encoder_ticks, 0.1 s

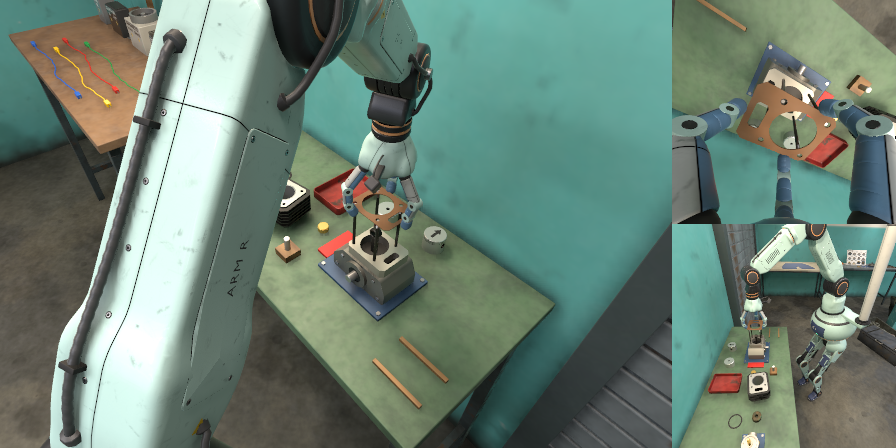R joints 2 26 94 0 52 -66, 513 -17 203, 1 0 -100, 44 90 0, 90, tips 0 -55 147, 45 26 146, -45 26 147. Torso joints 280. Base. Camera -47 -167 712, 66 28 -70, 40 -92 0
2069,2345,3118,2052,2639,1301,90,0,-55,147,45,26,146,-45,26,147,280,0,0,2048

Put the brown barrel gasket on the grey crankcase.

2071,2352,3124,2057,2624,1296,75,0,-53,147,41,25,146,-41,25,147,280,0,0,2048
